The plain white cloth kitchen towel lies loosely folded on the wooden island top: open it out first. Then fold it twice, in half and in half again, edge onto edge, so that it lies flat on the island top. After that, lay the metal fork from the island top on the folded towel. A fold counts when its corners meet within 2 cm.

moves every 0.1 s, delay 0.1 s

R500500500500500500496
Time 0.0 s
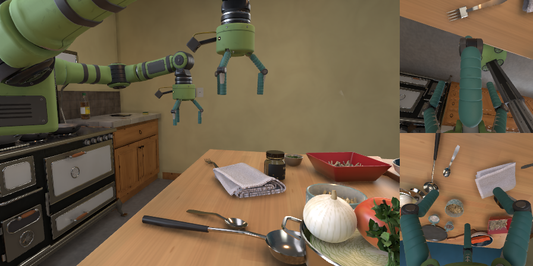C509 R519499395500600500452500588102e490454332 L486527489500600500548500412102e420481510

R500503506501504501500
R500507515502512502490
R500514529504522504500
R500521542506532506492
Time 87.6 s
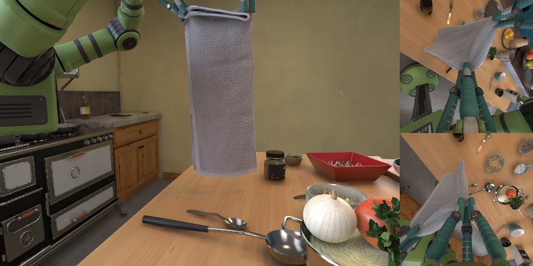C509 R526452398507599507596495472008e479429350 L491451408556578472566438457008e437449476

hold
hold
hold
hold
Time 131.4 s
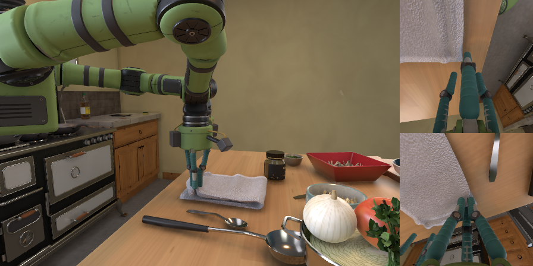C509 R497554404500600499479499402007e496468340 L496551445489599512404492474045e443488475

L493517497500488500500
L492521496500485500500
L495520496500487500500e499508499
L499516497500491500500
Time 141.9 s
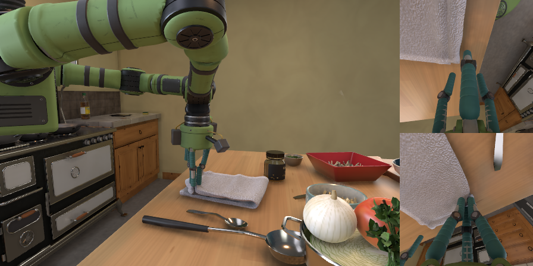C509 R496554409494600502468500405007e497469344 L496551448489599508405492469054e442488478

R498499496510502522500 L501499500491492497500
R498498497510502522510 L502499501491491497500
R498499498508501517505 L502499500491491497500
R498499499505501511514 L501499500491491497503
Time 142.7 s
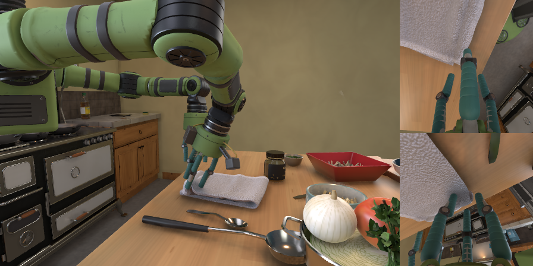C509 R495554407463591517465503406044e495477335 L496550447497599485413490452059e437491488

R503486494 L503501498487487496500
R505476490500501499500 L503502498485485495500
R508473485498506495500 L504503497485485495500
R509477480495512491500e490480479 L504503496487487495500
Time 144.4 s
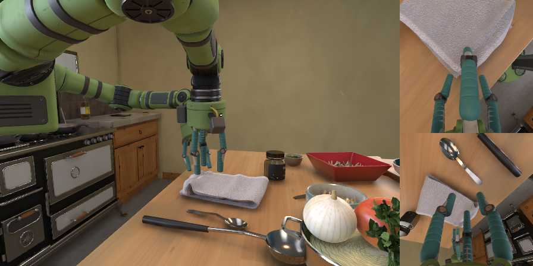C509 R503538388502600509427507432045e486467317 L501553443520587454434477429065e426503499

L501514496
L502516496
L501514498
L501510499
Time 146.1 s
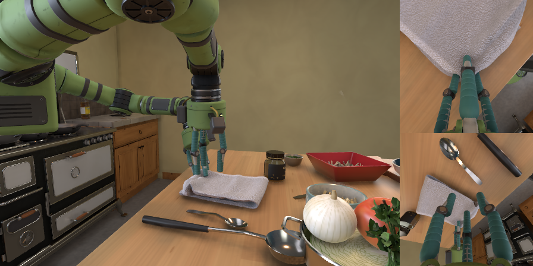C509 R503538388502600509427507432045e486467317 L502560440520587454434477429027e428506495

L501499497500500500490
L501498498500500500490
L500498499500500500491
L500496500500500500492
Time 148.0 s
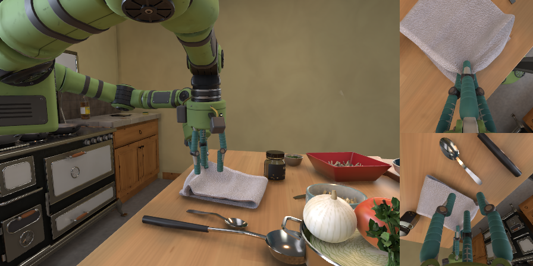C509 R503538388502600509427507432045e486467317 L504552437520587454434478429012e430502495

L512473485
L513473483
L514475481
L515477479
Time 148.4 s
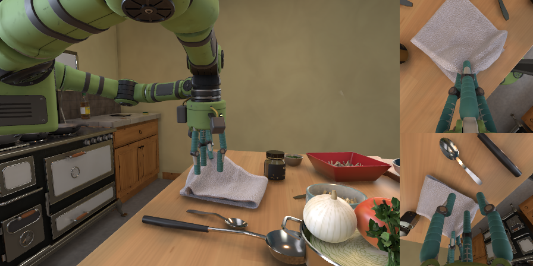C509 R503538388502600509427507432046e486467317 L507543432520587454433478429012e434497491

L515480477
L515481477
L513485480
L510488485
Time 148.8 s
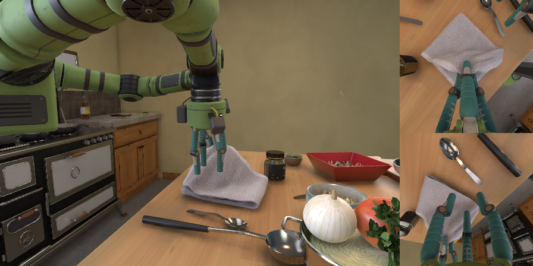C509 R503538388502600508427507432046e486467317 L512536425519587454433477429012e440493483

R500500500 L506493491
hold
hold
hold
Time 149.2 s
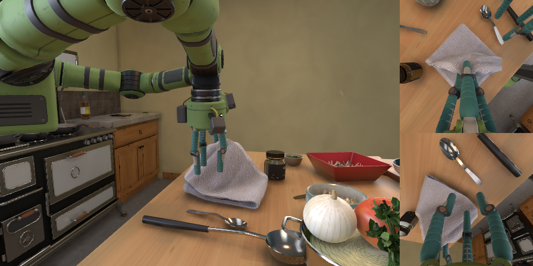C509 R503538388502600509427507432045e486467317 L515532420520587454434478429012e442490478

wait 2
L499501505
L499502511500501500500
L498503519500502500500
L497505524500503500500
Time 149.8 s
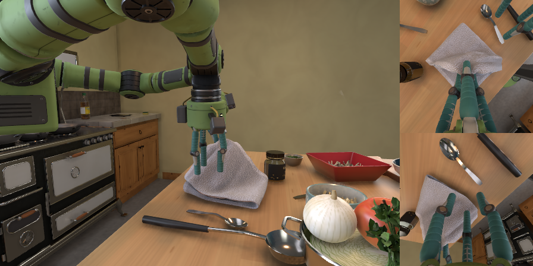C509 R503538388502600509427507432046e486467317 L515533422520587454433478429012e442491479

L496508526500504500500e493503514
L495512525499504500500e493505514
L494516523500504500500e493506513
L494519521500504500500
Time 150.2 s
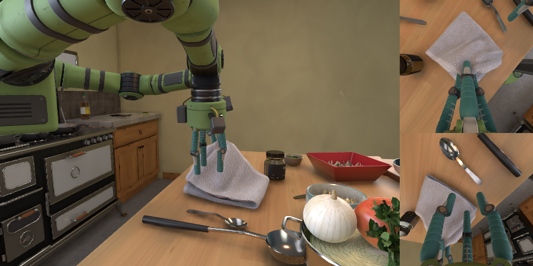C509 R503538388502600509427507432045e486467317 L514535430518587453430478432012e439492484

L494521519
L495522517500502500500
L495524515
L496524512
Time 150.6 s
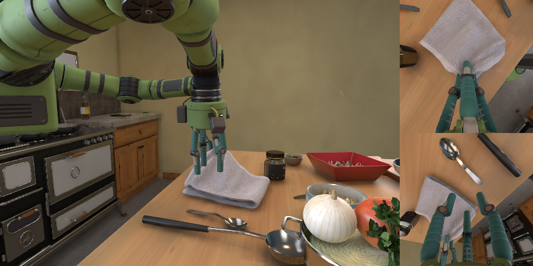C509 R503538388502600509427507432046e486467317 L512542437516587453428478434012e437496487

L496522510
L497517507
L498510504
hold
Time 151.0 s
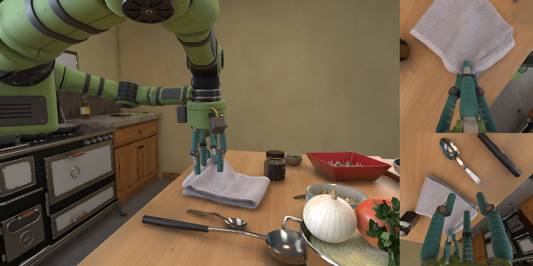C509 R503538388502600509427507432046e486467317 L511550441516587453428478435012e435500489

hold
hold
L499503500
L498505501500501500500
L496509501
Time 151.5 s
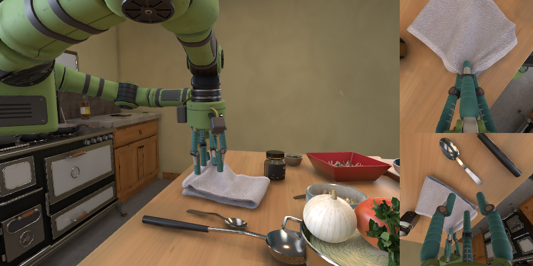C509 R503538388502600509427507432046e486467317 L510551442516587453428478435012e434500489

L494512501
L493514500
L493514499
L494513499
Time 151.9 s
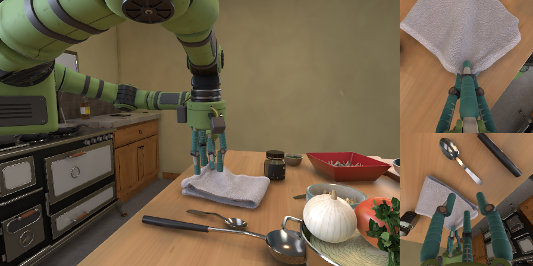C509 R503538388502600509427507432045e486467317 L509555442516587453427478435012e433503490

L495511499
L497508500
L498504501500500500510
L498501503500500500508
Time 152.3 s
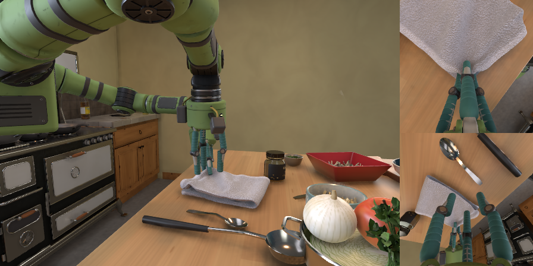C509 R503538388502600509427507432046e486467317 L507559442516587453427478435012e431505491

L498499504500500500519
L499498504
L499498504500500500535
L499498504
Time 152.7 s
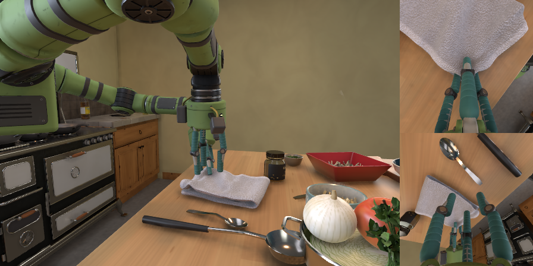C509 R503538388502600509427507432045e486467317 L506559443516587453427478435035e431505491

L499497505500500500513
L498494506
L498490507
L498485507
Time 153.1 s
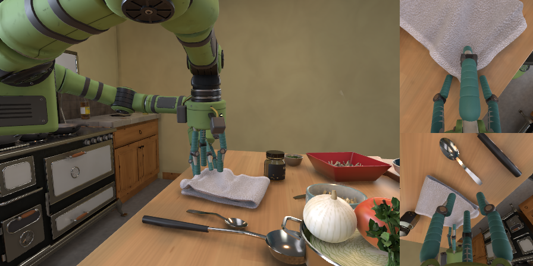C509 R503538388502600509427507432046e486467317 L506558444516587453427478435068e430505493

L498482506e499488508
L499486504
hold
hold
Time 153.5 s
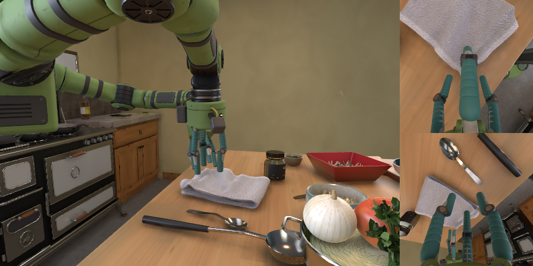C509 R503538388502600509427507432046e486467317 L505553447516587453427478435068e429502495

hold
R503502509499501499500 L500500500499499500492
R506504519497502498500 L501499499498498500476
R510506534496504497500 L501499499496496500500
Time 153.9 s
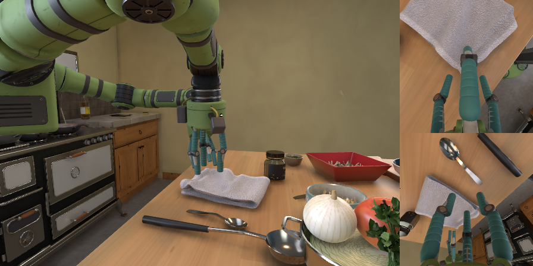C509 R504539389502600508427507432045e486467317 L505552447516586452428478435064e429501496

R512508545495505497500 L502499499495495499483
R514510551495506496500 L502499499494495499500
R515510553495506496500e517493565 L501498498494495499479
R515510552495506495500 L501498498494495499500
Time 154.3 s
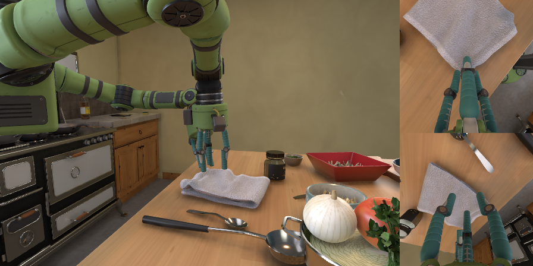C509 R508541402506600502423506436045e494464335 L506552446519584449431475432029e428503497

R514510551495506495500 L501499498495495499489
R512510545496505496500 L501501498495495500500
R509511538497504497500 L501504498496496500500
R506511526 L500508499
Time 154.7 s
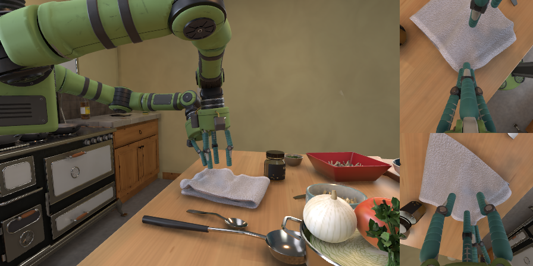C509 R513545420511599495419506441046e497464358 L506551445523580445435471430005e426505498

R503510517 L500511499
R502510511 L500513500
R501509510 L500513499
R501509508 L500512500
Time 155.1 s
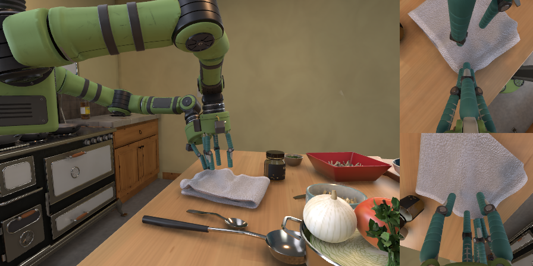C509 R514549428512599493418506443046e497467367 L506555445524579444436469429005e425507497

R500507507 L500509500
hold
hold
L500501500
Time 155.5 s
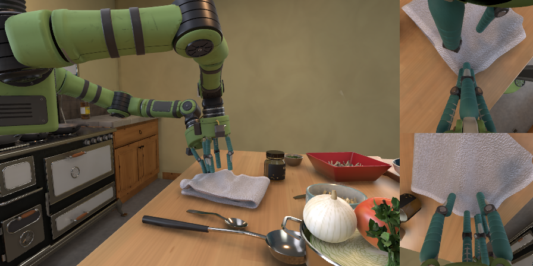C509 R515551431512599493418506443046e497469370 L506558445524579443436469429005e425509497

hold
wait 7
R501501500
R501504501 L500501500
R501508501 L500502500
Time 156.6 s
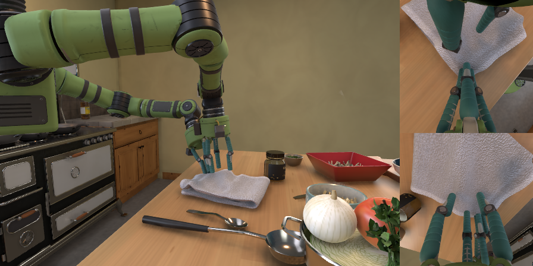C509 R515551430512599494418506443046e497469370 L506558445524579444436469429005e425509497

R503513502
R506515501 L500502500
R510513498
R514509495
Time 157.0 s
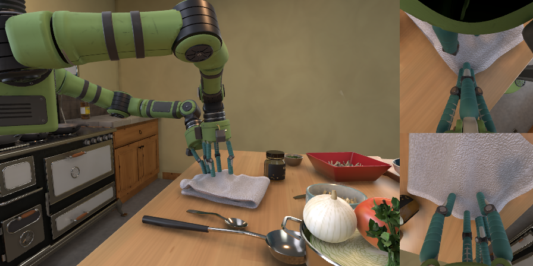C509 R516555431512599494418506443045e497471371 L506559445524579444436469429005e425509497

R517505494
R518502493
R518501493
R518501493
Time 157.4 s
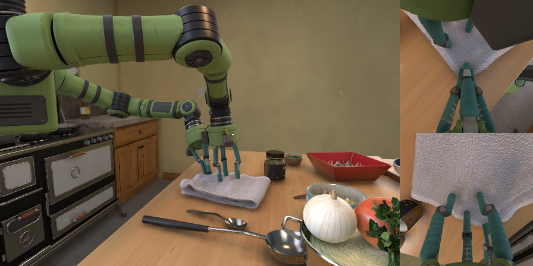C509 R521557429512599494418506443046e497474370 L506559445524579444436469429005e425509497

R516501493
R513500495
R508500497
R504500498500500499500
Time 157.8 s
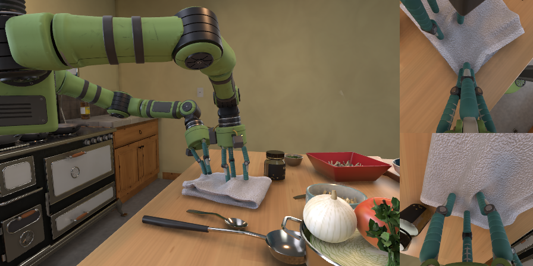C509 R526557427512599494418506443046e498475369 L506559445524579443436469429005e425509497

hold
hold
hold
R504499499496500499500
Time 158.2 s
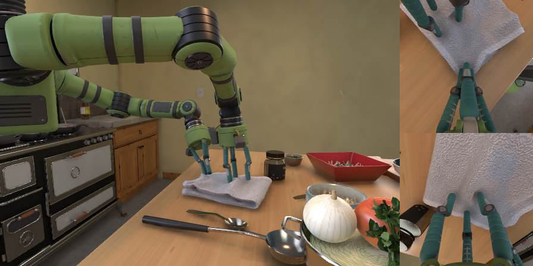C509 R527557426512599494418507443046e498475369 L506559445524579443436469429005e425509496

R508497498493500497500
R513496497492500497500
R517496495493500497500
R520498493
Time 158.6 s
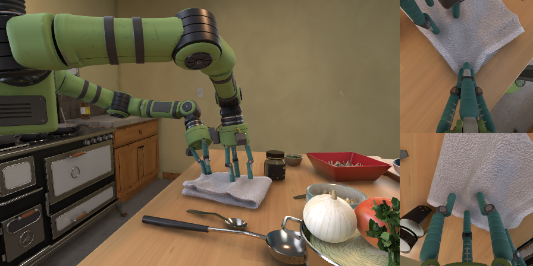C509 R529556426515598488418505443046e497474372 L506559445524579444436469429005e425509497

R520500492
R520500492
R520499492
R520497491501500500500 L500497501
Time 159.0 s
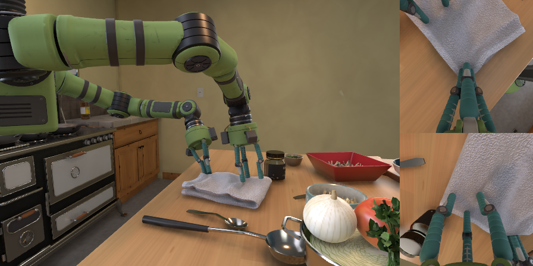C509 R536556423516597484418504442045e497476374 L506559445524579444436469429005e425509497

R519493490502500501500 L500493502
R516486488504500502500 L499484504
R512480487506500502500 L498478506
R509479488507500502500 L497476507
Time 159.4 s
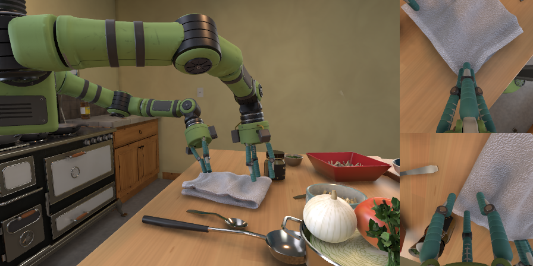C509 R543554420515598486418504442046e497476372 L506557446524579444436469429005e425508497

R506483491506500502500 L497479506
R503490495 L498487504
hold
hold
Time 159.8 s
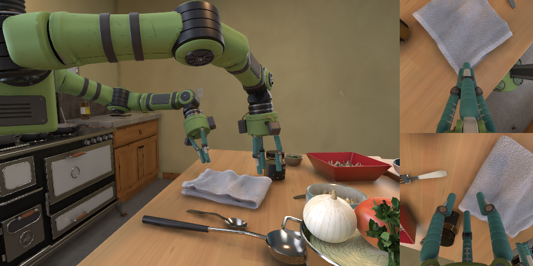C509 R545547416513599493418507443045e498473365 L505549448524579444436469429005e424505500

hold
hold
R506498497500495497500 L497494504502500500506
R512497494500490494497 L493488509504500501518
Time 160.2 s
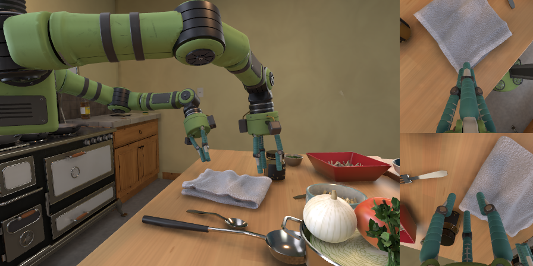C509 R545547416512599493418506443046e498473365 L505549448524579444436469429005e424505500

R521495490500483489500 L488480516507500503500
R527495488501478486500 L484474520508500504512
R534497488500475484500 L482470523510500504500e494472516
R538502489499475483500 L481470523510500505512
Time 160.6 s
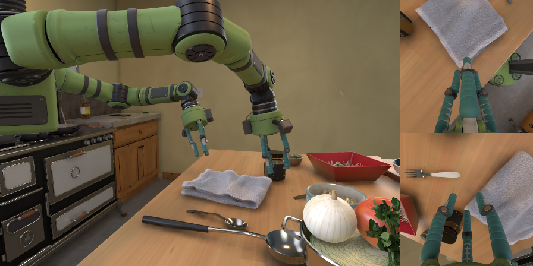C509 R551546413524597497431515430042e498472360 L501543453522583449437472427033e422500504

R542508492498475482500e501505492 L480472522510501505500
R544514494497476482500e501512496 L481475521510500505506
R540515496497479484500e501513500 L484479517509500504500
R531513498497484488500e501514503 L488484513507500503500
